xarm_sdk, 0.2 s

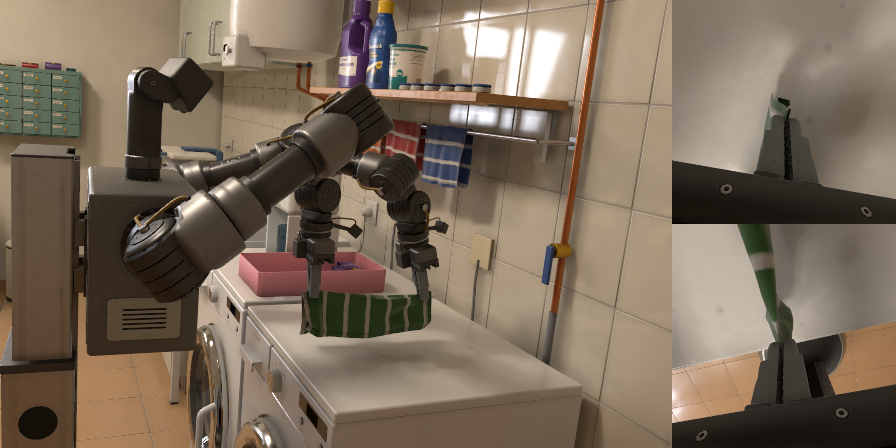R 405 19 981, 4 0 -100, 2 -100 0, 2. L 670 24 968, 29 0 -96, 2 -100 0, 3. Base. Camera -50 -1242 1375, 36 92 -18, 93 -35 8
right.set_servo_cartesian([404.7, 18.8, 980.5, -179.9, -2.0, 0.9])
right.set_gripper_position(17)
left.set_servo_cartesian([670.5, 24.0, 967.8, 179.9, -16.7, 1.2])
left.set_gripper_position(26)
base.move(0.0, 0.0, 0.0)

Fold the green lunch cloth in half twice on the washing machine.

right.set_servo_cartesian([404.1, 39.9, 985.9, -179.9, -2.1, 0.9])
right.set_gripper_position(2)
left.set_servo_cartesian([670.3, 44.3, 974.3, 180.0, -16.4, 1.1])
left.set_gripper_position(0)
